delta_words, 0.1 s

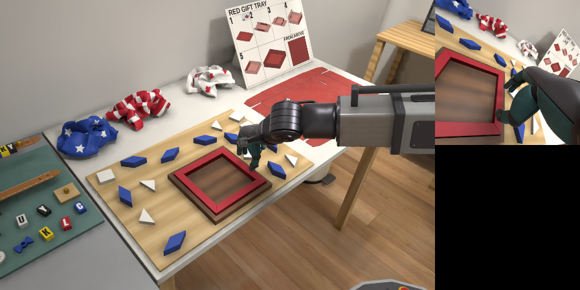R 105 619 691, -3 100 0, -32 -1 95, 49, tips 14 16 122, 24 80 123, 7 80 123, -8 31 78, -18 32 70. Base. Camera 1492, 3 64 77, 100 -4 0

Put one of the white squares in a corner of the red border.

R right 14 down 10 away 61 cw 14 tipright 1 open 1t500500500i500500500m500500500r500500500l500500500
